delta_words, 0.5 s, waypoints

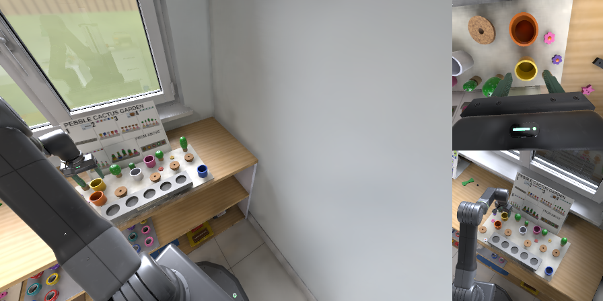R -606 622 469, 0 100 0, -84 0 -53, 67. Base. Camera 702, 0 69 73, 100 0 0

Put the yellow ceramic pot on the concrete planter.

R right 4 down 34 near 2
